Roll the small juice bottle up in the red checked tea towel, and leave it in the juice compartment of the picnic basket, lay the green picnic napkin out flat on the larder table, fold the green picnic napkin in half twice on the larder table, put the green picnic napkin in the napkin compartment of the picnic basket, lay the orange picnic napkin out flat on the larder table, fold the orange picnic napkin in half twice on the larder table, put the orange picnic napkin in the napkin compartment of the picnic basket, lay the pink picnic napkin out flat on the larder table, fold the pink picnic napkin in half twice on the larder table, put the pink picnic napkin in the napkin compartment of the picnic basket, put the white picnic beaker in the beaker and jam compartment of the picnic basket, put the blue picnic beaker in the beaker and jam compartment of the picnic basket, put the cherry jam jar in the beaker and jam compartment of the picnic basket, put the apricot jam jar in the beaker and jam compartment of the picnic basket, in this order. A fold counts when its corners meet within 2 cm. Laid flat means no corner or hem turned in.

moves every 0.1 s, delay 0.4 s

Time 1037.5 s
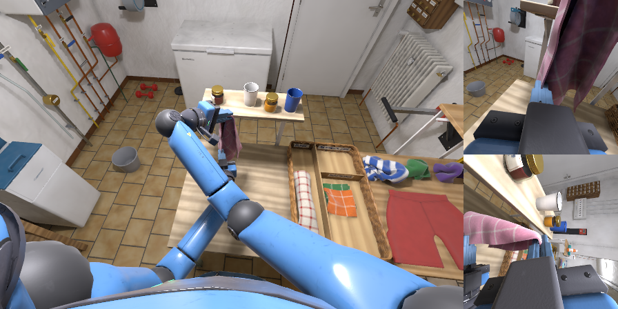C553 R500620386568542560532409528006e509622294 L489671383487517598599500513002e452652261 E506554

hold
hold
hold
hold
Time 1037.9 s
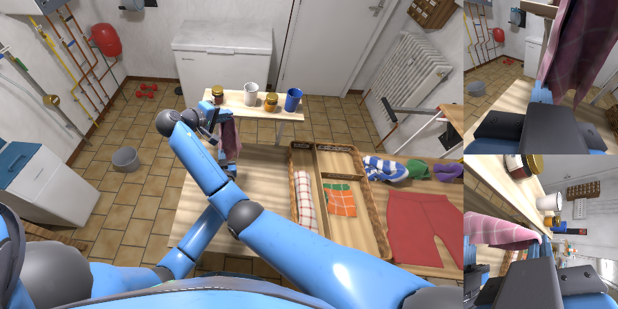C553 R500620386568542560532409528006e509622294 L489671383487517598599500513002e452652261 E506554

R501501500 L499500500499501501500
R502502500499498501500 L497500500498503503500
R503503500498496502500 L494499501498504505500
R504505499498495502500 L492499501498505507500
R506507499498494502500 L491501501497507509500
R506508500497493503500 L490501502496509510500
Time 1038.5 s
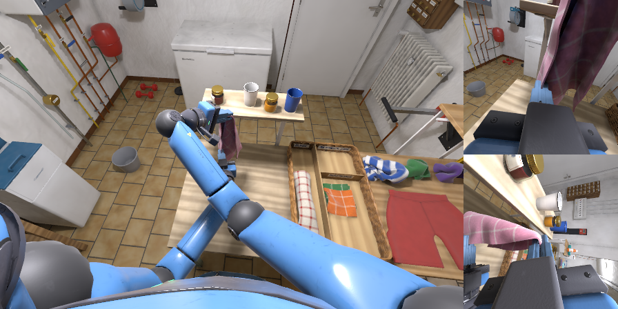C553 R500621386568542560532409528006e510622294 L489671383488518598599501512002e451652261 E506554

R506509500497493503500 L490501503495509510500
R506509500497493503500 L489500503495509511500
R506510500497492504500 L489499502495509511500
R505511500497492504500 L489498502496509511500
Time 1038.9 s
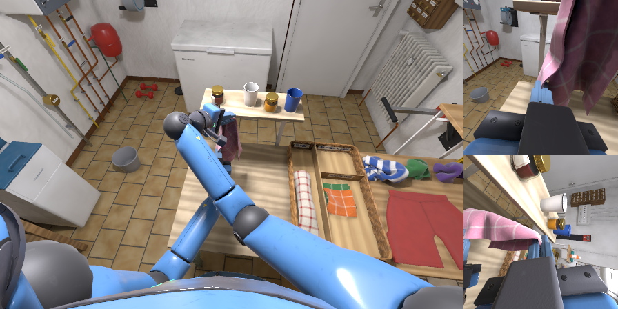C553 R502623386561547564532412534006e513626292 L485671384495521598599513502002e449653258 E506554

R505511500497493503500 L489499502496509511500
R505511500497493503500 L489499502495509511500
R504510501497492503500 L489498502495509511500
R504510501497492503500 L491498502496509511500
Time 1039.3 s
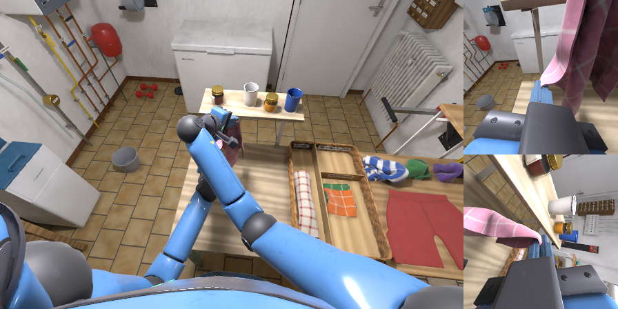C553 R504628386550553568533415542006e518631289 L481671385505528596595529487002e448653255 E506554

R504510500497493503500 L492498502496509511500
R504510499497493503500 L491498502495509511500
R504511499496493503500 L491498502495509511500
R504511500496493503500 L491498502495509511500
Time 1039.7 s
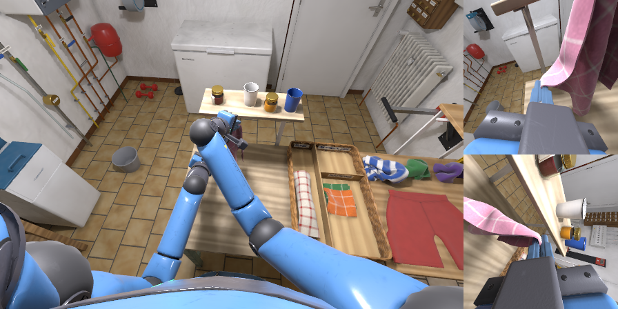C553 R507633386538559571531419551006e525636286 L475671387513537592585544470002e448653255 E506554

R503511500497492503500 L491496503496510511500
R503512500497492504500 L491496503496510511500
R503512500497493504500 L491497502495509511500
R503512500497493503500 L492497501495508511500
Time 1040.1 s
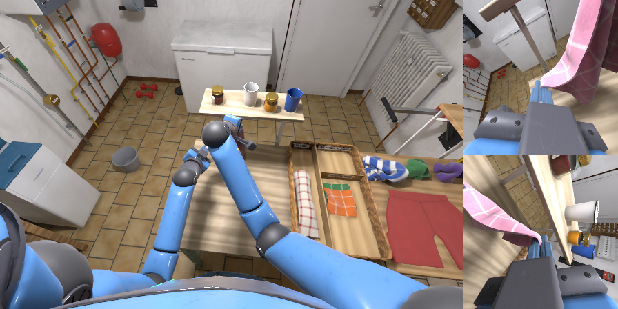C553 R508638386527564571529424558006e529639284 L471670388519546587571554456002e448653258 E506554

R502511500497493503500 L493497501496508510500
R502512500497493503500 L492496502496509510500
R502513499497492503500 L492496502495509511500
R501513500497492503500 L492495502495509511500
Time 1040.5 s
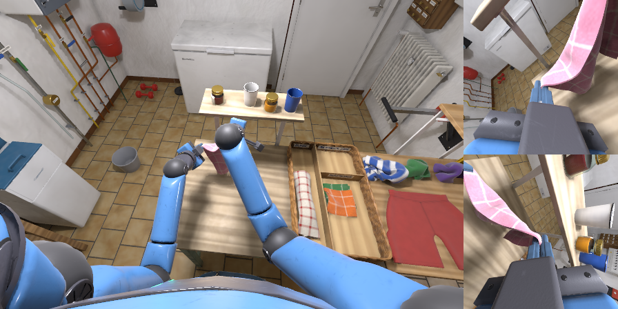C553 R509643386517568571526427564006e533640282 L468668389522554581556561444002e448652262 E506554

R501513500497492503500 L493496502495509511500
R502513499497493503500 L493496502495509511500
R501513499497493504500 L493495502495509511500
R500514499496492504500 L493495502495509511500
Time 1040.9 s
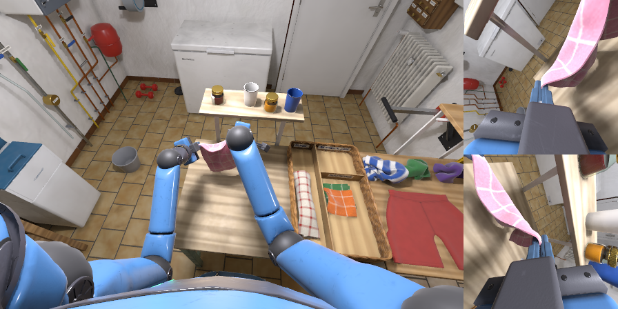C553 R510649386505572569521432570006e537642281 L465667389523563574537565434002e448652268 E506554

R500514499497492503500 L494495502496509511500
R500513499497493503500 L495495502496508510500
R500512499497494503500 L495495502496508509500
R500510500498495502500 L496495501497507508500
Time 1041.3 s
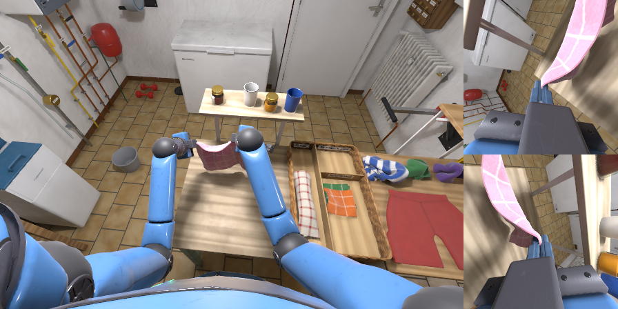C553 R510655386494575565517436575006e540644280 L461665390522572566516564425002e448650275 E506554

R500508500499496502500 L497496501497505506500
R500504500499498501500
R500502499499499500500 L500499500499501501500
L500500499
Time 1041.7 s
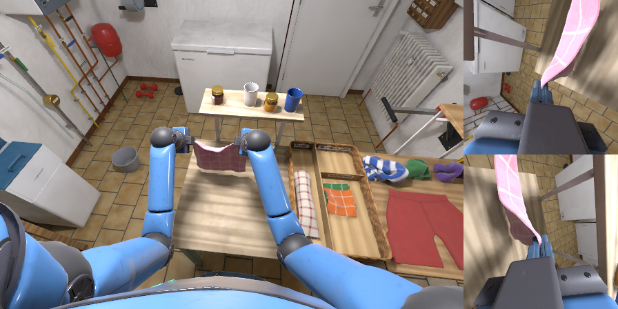C553 R510661386484578561511440579006e543644279 L459663391519578559497561421002e447648282 E506554

hold
R500499500
L500499500
hold
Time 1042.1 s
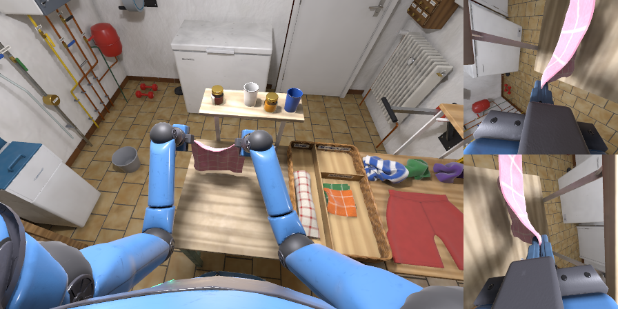C553 R510663386481578559509441581006e543644279 L459662392517581557491558419002e448647285 E506554

hold
hold
hold
hold
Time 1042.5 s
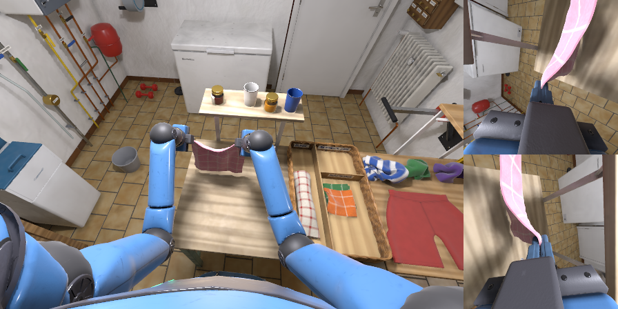C553 R510663386481578559509441581006e543644279 L459662391517581557491558419002e448647285 E506554

hold
hold
hold
hold
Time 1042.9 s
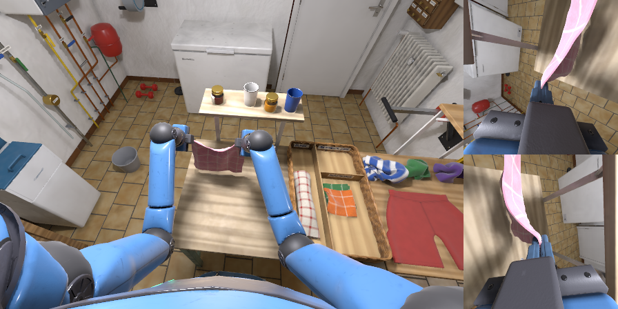C553 R510663386481578559509441580006e543644279 L459662391517581557491558419002e448647285 E506554

hold
hold
hold
hold
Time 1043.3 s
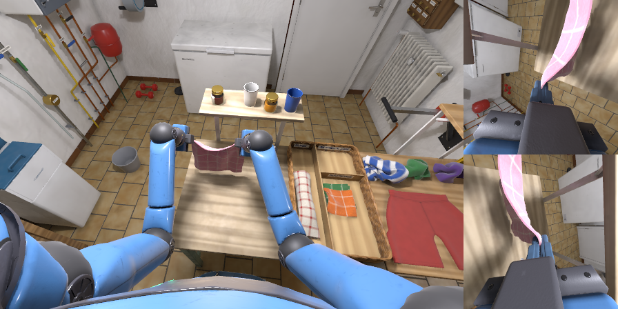C553 R510663386481578559509441581006e543644279 L459662391517581557491558419002e448647285 E506554

hold
hold
hold
hold
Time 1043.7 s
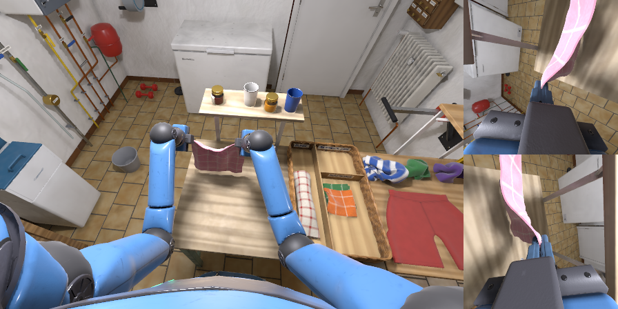C553 R510663386481578559509441580006e543644279 L459662391517581557491558419002e448647285 E506554

hold
hold
hold
hold
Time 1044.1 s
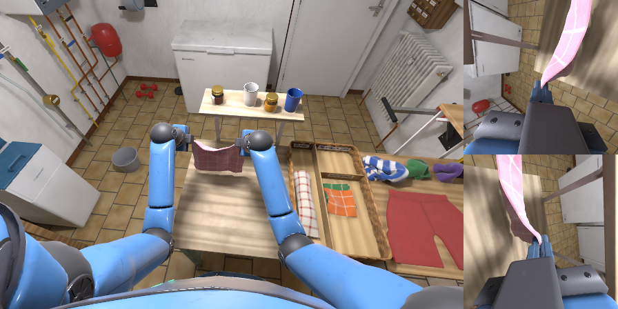C553 R510663386481578559509441580006e543644279 L459662391517581557491558419002e448647285 E506554

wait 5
R500500501 L500499501500500501500
R501500504 L499500504
R503500507499500500500 L499500507
R504501509 L500501510499499501500
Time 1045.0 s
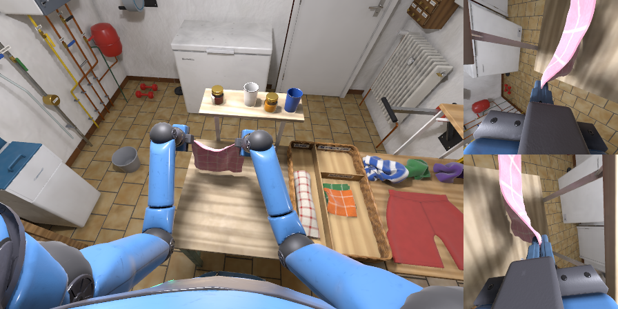C553 R510663386481578559509441580006e543644279 L459662391517581557491558419002e448647285 E506554

R505502510498500500500 L501502512498499502500
R505503510498500501500 L500502511498499502500
R504504507498500501500 L499504508498499502500
R502507502498500500500 L499506503498499501500
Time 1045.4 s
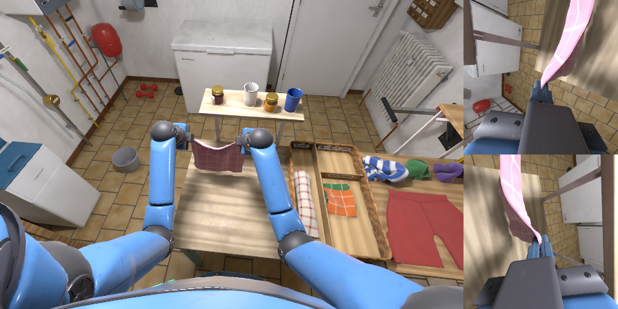C553 R511663388481579559509442581006e543644281 L458662394516581556491558419002e448647287 E506554

R500508497498500500500 L499508497498500500500
R499509493498500500500 L498509492498500500500
R498509489 L498509489
R498509486 L499509487
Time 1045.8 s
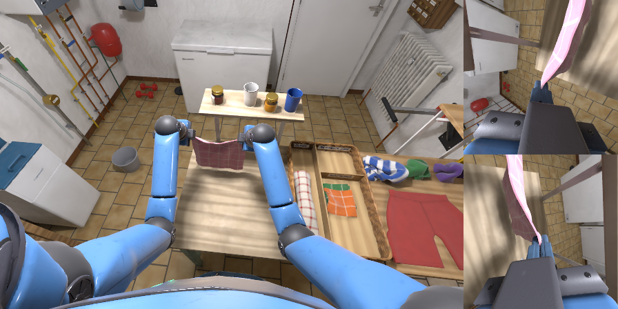C553 R513665392480580556510445583006e544642284 L458664398513583554491555417002e448645291 E506554

R499510484 L499510484
R499511483 L499512482
R498512482 L498514482
R498514482501500500500 L498516482501500500500
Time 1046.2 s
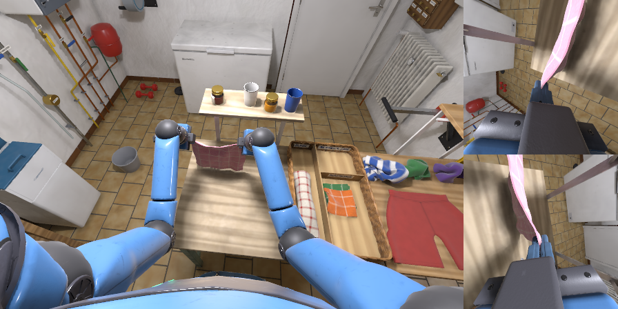C553 R512669388480582554510447584006e544643283 L458668395513584552491553416002e448646289 E506554

R498517482 L499517482
R497518482501500500500 L499517481501500500500
R498518482502500500500 L499516482502500500500
R499517481 L498517482502500500500
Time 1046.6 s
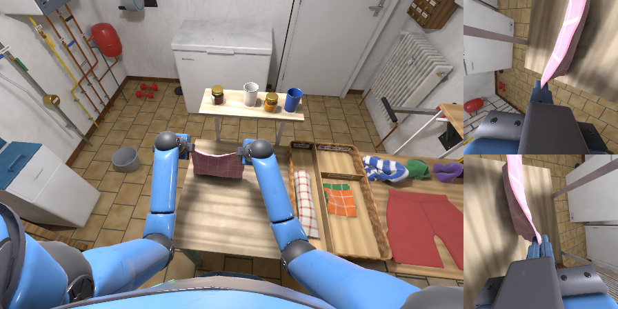C553 R512674381480582555510446584006e545646275 L457674387513584552491554416002e448649281 E506554

R498517481502499500500 L498517482502500500500
R498518481 L498516482
R498518481501500500500 L498516481501500500500
R498518482502500500500 L497517480502500500500
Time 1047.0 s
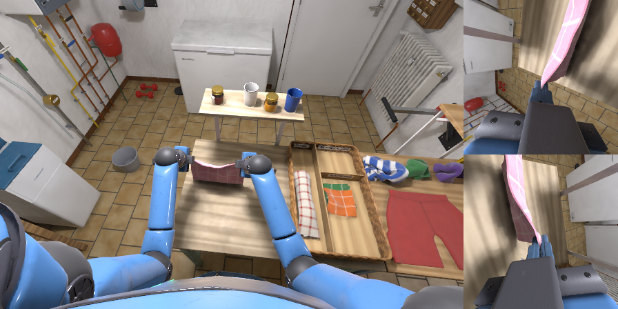C553 R511683372481580556510444582006e547650264 L456683378513583555491556417002e447652268 E506554

R498518482 L497518481
R498518482501500500500 L498518482501500500500
R499517482502500500500 L498519482502500500500
R499518482 L498519482
